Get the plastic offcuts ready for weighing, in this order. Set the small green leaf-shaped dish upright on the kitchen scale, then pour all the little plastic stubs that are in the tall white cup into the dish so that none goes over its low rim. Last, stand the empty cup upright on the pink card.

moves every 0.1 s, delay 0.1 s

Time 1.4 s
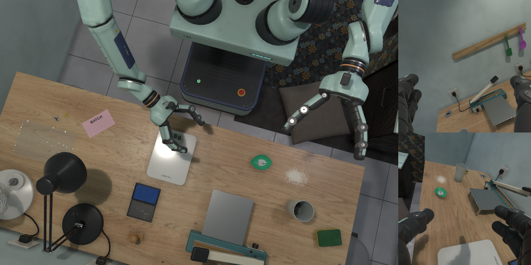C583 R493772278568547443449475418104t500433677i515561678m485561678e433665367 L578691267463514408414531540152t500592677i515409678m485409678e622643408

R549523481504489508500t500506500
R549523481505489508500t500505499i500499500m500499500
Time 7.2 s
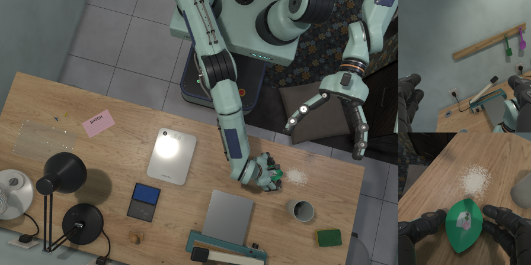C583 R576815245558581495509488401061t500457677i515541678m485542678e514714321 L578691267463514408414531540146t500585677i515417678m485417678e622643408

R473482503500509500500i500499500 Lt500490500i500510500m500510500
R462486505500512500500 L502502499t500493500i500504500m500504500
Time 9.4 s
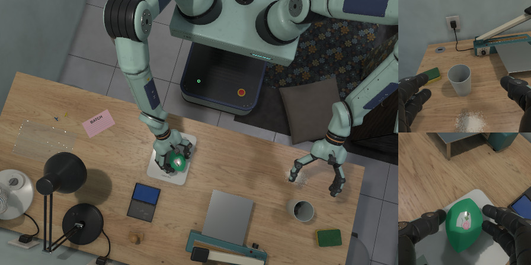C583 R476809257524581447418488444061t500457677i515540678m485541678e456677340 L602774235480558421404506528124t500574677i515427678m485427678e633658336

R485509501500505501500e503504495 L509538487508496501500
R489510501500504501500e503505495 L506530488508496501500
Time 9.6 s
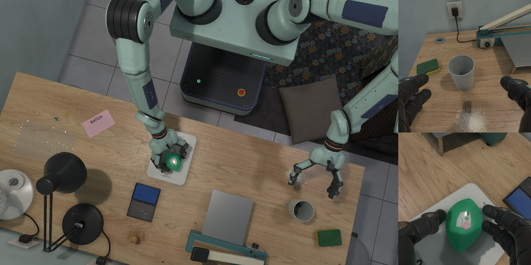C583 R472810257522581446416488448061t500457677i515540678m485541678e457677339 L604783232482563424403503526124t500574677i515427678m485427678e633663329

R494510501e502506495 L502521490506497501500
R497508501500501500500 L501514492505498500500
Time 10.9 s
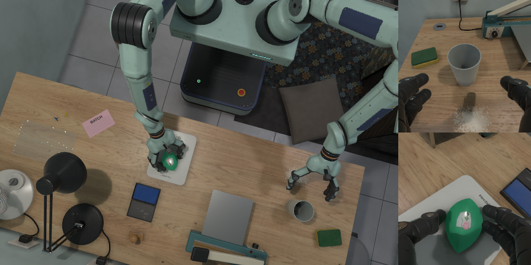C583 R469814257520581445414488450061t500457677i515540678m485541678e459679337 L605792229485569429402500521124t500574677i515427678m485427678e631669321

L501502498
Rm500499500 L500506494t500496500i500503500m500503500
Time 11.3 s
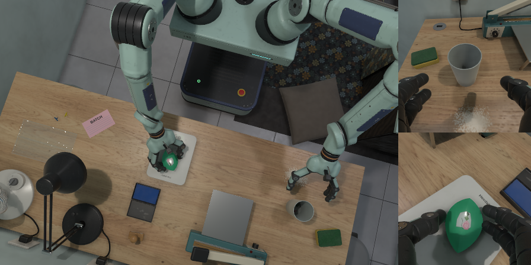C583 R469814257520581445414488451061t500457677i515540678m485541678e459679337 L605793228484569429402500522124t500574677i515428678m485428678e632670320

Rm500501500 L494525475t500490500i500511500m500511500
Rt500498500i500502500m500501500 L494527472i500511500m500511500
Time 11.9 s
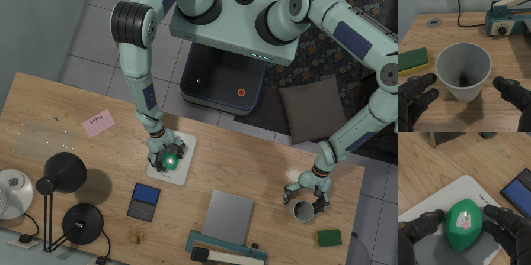C583 R469813258520581445414488451067t500454677i515543678m485544678e459678338 L601806213484569430402500522096t500561677i515442678m485442678e628684307

R493468516499501499500t500489500i500512500m500511500 L499509492t500501500i500502500m500502500
R488465525498501498500t500490500i500511500m500510500 L500504496t500495500i500501500m500501500
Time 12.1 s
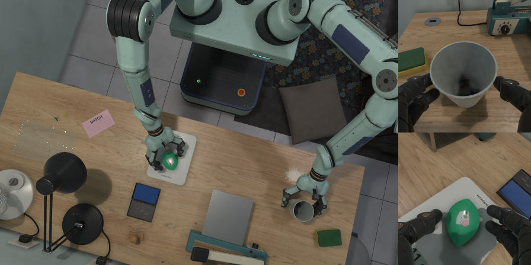C583 R468808260520581444413488452079t500448677i515550678m485550678e457674341 L600809211484569430402500522097t500563677i515443678m485443678e628687305

R483467534498502497500 Lt500495500i500502500m500502500
R479471541498502497500e474474544 Lt500491500i500506500m500506500
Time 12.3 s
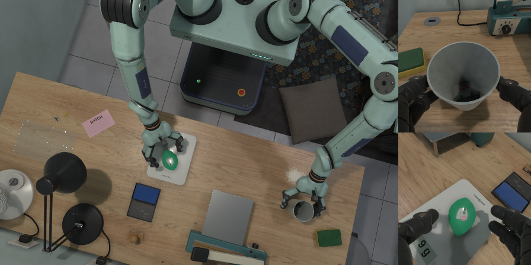C583 R465801264521580443413488452092t500441677i515556678m485556678e455668348 L600810209484569430402500522093t500561677i515445678m485445678e628688304

R478475543498502497500e473478545 Lt500498500i500499500m500499500
R477480545499502497500e475482544
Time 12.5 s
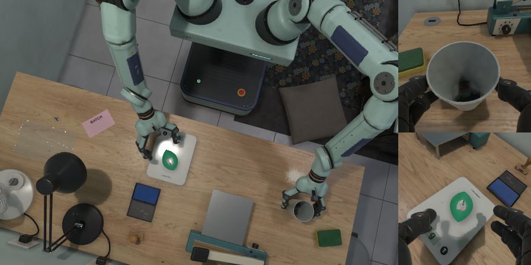C583 R461794273521578441412489454098t500439677i515560678m485559678e451662357 L600810210484569429402500522087t500557677i515447678m485447678e628688304

R476484546499502497500e477484544
R476485547498502497500
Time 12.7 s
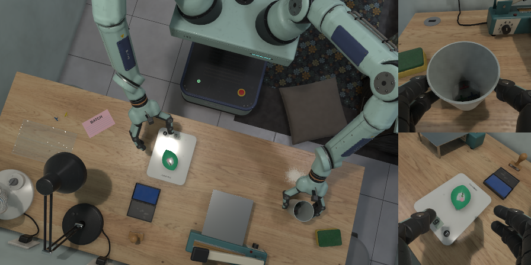C583 R455789282522577440411491456099t500438677i515560678m485560678e446658366 L600810210484569429402500522087t500556677i515446678m485446678e628688304

R476486548498502497500
R476487548499502497500
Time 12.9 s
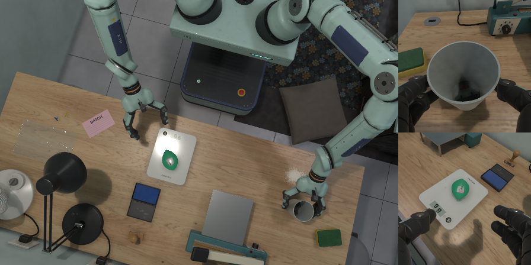C583 R450786292522575438410492458099t500438677i515560678m485560678e442655375 L600810210484569429402500522089t500556677i515445678m485445678e628688304

R476487548499502497500
R478487548498502497500
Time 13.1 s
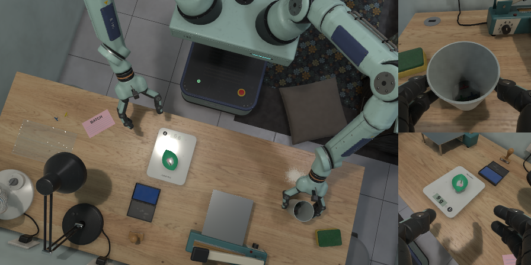C583 R445783302522574437409493459099t500438677i515560678m485560678e439652385 L600810210484569429402500522089t500557677i515445678m485445678e628688304

R479487549498502497500
R479486549499502497500
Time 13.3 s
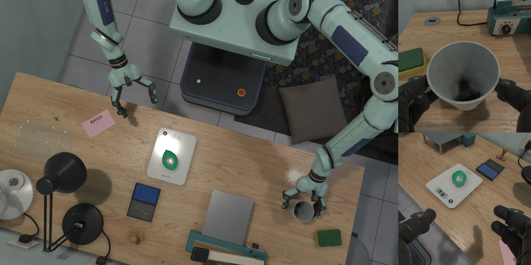C583 R440780312523573435408494461099t500438677i515560678m485560678e438650394 L600810210484569429402500522089t500557677i515445678m485445678e628688304

R480486549499502497500
R481487549498502497500
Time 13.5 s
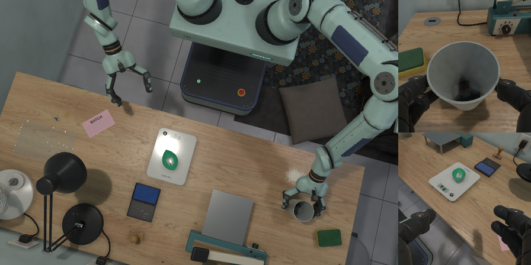C583 R435777322523571434407495463099t500438677i515560678m485560678e439648404 L600810210484569429402500522089t500557677i515445678m485445678e628688304

R483487549498502497500
R485488546499502497500
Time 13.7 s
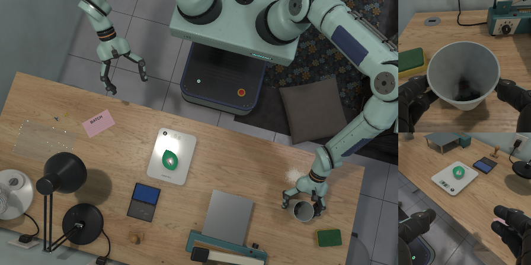C583 R431774332523570432407496464099t500438677i515560678m485560678e440646412 L600810210484569429402500522089t500557677i515445678m485445678e628688304

R487489541500501497500
R490492534500501498500
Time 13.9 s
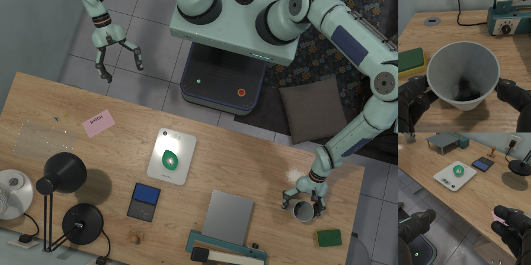C583 R427771342523568431406498466099t500438677i515560678m485560678e443645420 L600810210484569429402500522089t500557677i515445678m485445678e628688304

R492494527
R495495519499500499500
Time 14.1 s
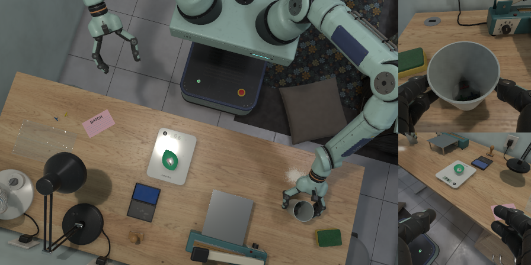C583 R425769350524568430406499467099t500438677i515560678m485560678e445644424 L600810210484569429402500522089t500557677i515445678m485445678e628688304

R496497512
R498499506500500499500
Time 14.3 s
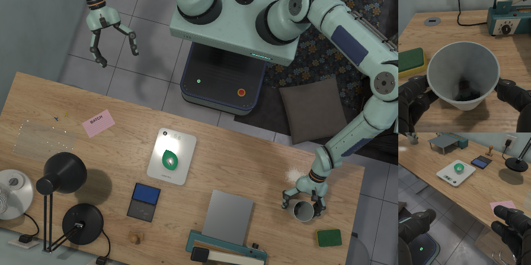C583 R424768354524567430406499467099t500438677i515560678m485560678e446644427 L600810210484569429402500522089t500557677i515445678m485445678e628688304

hold
hold
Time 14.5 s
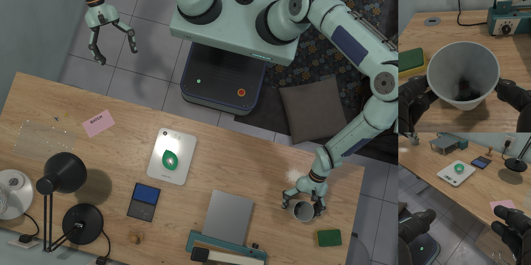C583 R423767356524567429406500467099t500438677i515560678m485560678e446644427 L600810210484569429402500522089t500557677i515445678m485445678e628688304

hold
Lt500497500i500503500m500503500
Lt500494500i500507500m500507500
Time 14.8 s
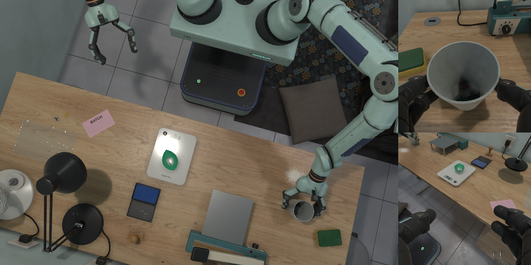C583 R423767356524567430406500467099t500438677i515560678m485560678e446644427 L600810210484569429402500522089t500557677i515445678m485445678e628688304

Lt500490500i500510500m500510500
Lt500489500i500512500m500512500
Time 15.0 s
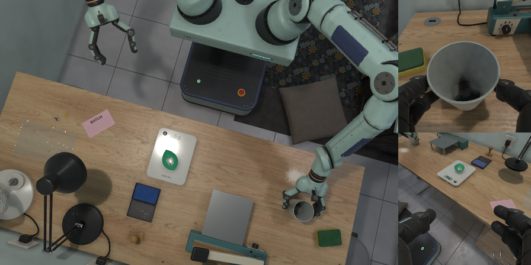C583 R423767356524567430406500467099t500438677i515560678m485560678e446644427 L600810210484569429402500522082t500553677i515449678m485449678e628688304

Lt500488500i500512500m500512500
Lt500499500i500501500m500501500
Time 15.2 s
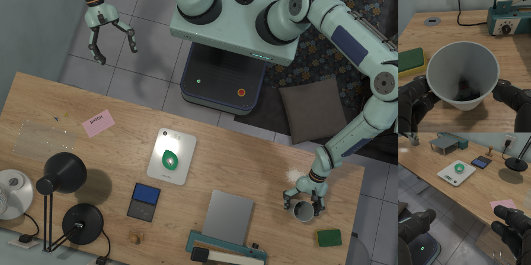C583 R423767356524567430406500467099t500438677i515560678m485560678e446644427 L600810210484569429402500522069t500547677i515455678m485455678e628688304

Lt500495499i500503499m500502499
Lt500490498i500506499m500506499
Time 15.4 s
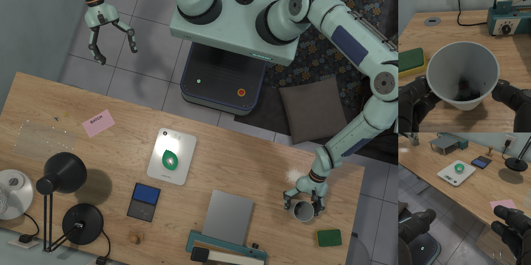C583 R423767356524567430406500467099t500438677i515560678m485560678e446644427 L600810210484569429402500522069t500547677i515456679m485456678e628688304

Lt500488498i500509499m500509499
hold
L500498500500501500500t500487498i500510499m500511499
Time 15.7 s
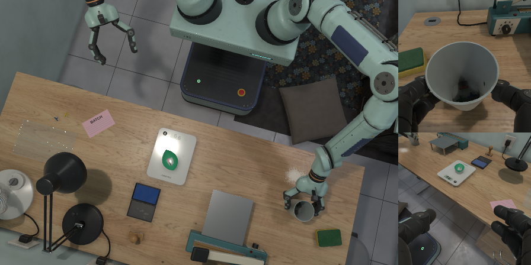C583 R423767356524567430406500467099t500438677i515560678m485560678e446644427 L600810210484569429402500522067t500545676i515456678m485456678e628688304

L499492500500502500500
L498484500501504499500
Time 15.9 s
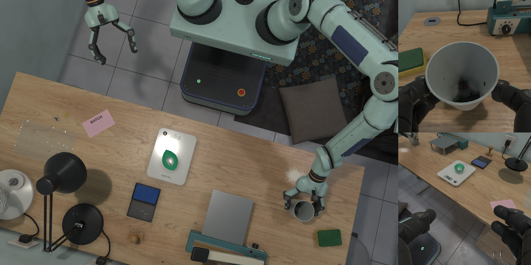C583 R423767356524567430406500467099t500438677i515560678m485560678e446644427 L600810210484569430402500522066t500545677i515456678m485456678e628688304

L496477501501506499500
L492468502501509499500
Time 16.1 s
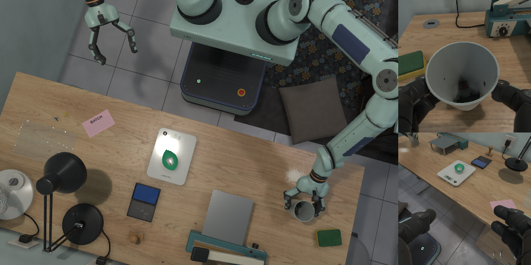C583 R423767356524567430406500467099t500438677i515560678m485560678e446644427 L599805210482570431403501526066t500545677i515457678m485457678e629684307

L488462503501512498500
L482460504502515496500
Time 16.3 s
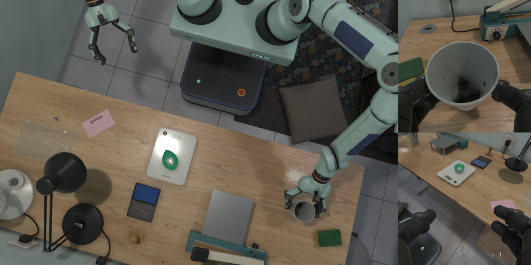C583 R423767356525567430406500467099t500438677i515560678m485560678e446644427 L598800210479570432405501530066t500545677i515457678m485457678e630682309

L474462506502517494500
L468468507502518493500
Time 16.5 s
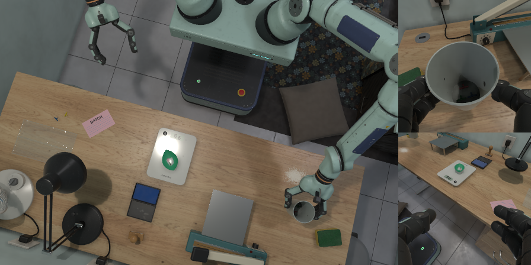C583 R423767356525567430406500467099t500438677i515560678m485560678e446644427 L594792211475571435408504540066t500545677i515457678m485457678e632677313

L463476508502518492500
L461484508502518491500
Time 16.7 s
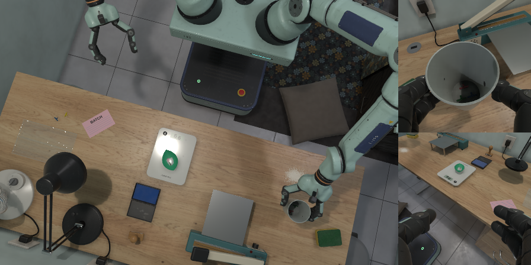C583 R423767356524567430406500467099t500438677i515560678m485560678e446644427 L585783213470574440416509554066t500545677i515457678m485457678e631673317

L458489509502518490500
L457493510502517490500
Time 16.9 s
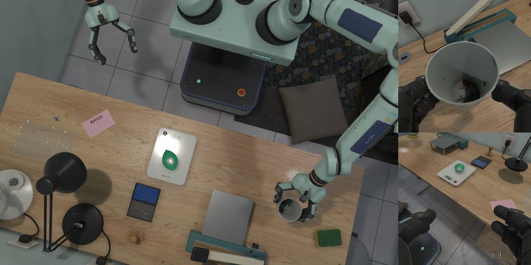C583 R423767356524567430406500467099t500438677i515560678m485560678e446644427 L578781215468577444423513562066t500545677i515457678m485457678e629672316

L456496511502516490500
L455499510502516490500
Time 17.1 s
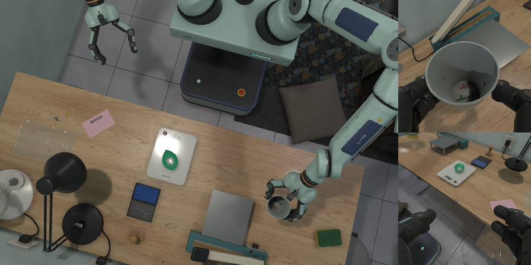C583 R423767356524567430406500467099t500438677i515560678m485560678e446644427 L569779217467580449432517571066t500545677i515457678m485457678e624670316

L455500510501517489500
L455501511500517489500e468499493
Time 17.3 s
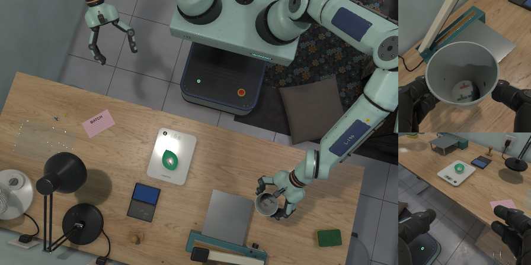C583 R423767356524567430405500467099t500438677i515560678m485560678e446644427 L560779219467583454442521579066t500545677i515457678m485457678e618669314

L456502511499516489500
L456505511498515489500
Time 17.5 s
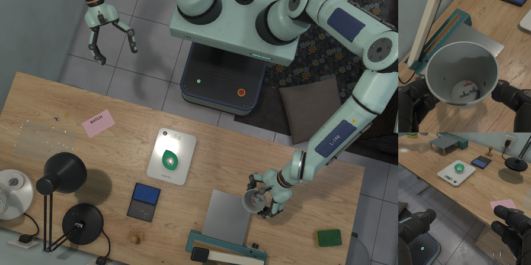C583 R423767356524567430405500467099t500438677i515560678m485560678e447644427 L550779222469585458455525586066t500545677i515457678m485457678e612669312

L455505510497515489500
L456508511497515488500
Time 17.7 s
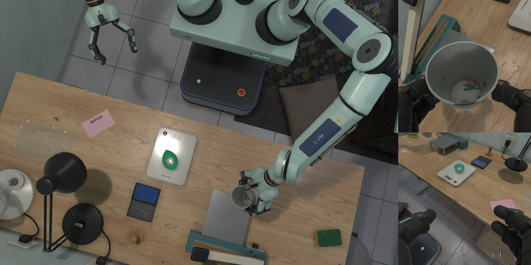C583 R423767356524567430405500467099t500438677i515560678m485560678e447644427 L541780224471587461467529590066t500545677i515457678m485457678e604669311

L457509511496515488500
L457511511494515488500
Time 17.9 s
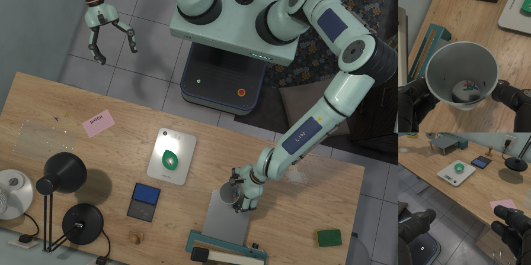C583 R423767356524567430405500467099t500438677i515560678m485560678e447644427 L531781226474589462480534592066t500545677i515457678m485457678e596670310

L458513511493514489500
L458513511493514489500e452505503
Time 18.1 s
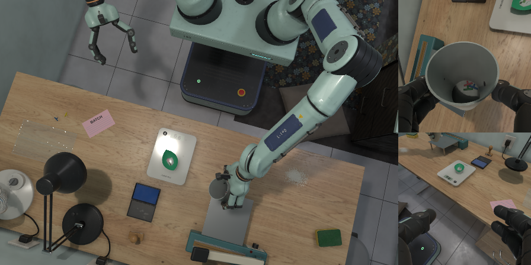C583 R423767356524567430405500467099t500438677i515560678m485560678e447644427 L522784229478589461493538592066t500545677i515457678m485457678e587670310

L459514511493514489500e452507505
L460515511492514489500e451509508
